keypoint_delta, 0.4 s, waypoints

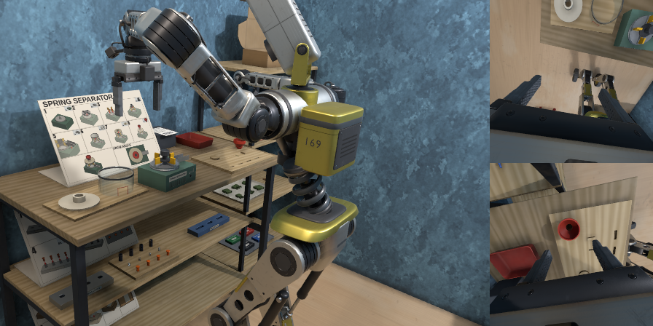R 7 445 1791, 0 100 -1, 83 0 -56, 78. L -257 241 1062, 0 100 0, 62 0 79, 110. Base. Camera 573, 3 33 94, 100 -8 0

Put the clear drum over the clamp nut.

R507524514498500503505500497 L500500500 B500500500
